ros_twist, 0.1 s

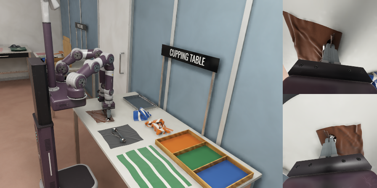R 357 -54 39, 0 0 -100, -98 19 0, 2. L 379 105 44, 0 0 -100, 100 -5 0, 2. Base. Camera -324 -1560 885, 52 78 -36, 84 -53 6

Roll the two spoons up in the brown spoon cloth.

right_twist: {linear: {x: -0.026, y: 0.004, z: -0.009}, angular: {x: 0.00, y: 0.00, z: 0.00}}
right_gripper: {position: 0.000}
left_twist: {linear: {x: -0.021, y: -0.003, z: -0.014}, angular: {x: 0.00, y: 0.00, z: 0.00}}
left_gripper: {position: 0.001}
cmd_vel: {linear: {x: 0.000, y: 0.000}, angular: {z: 0.00}}
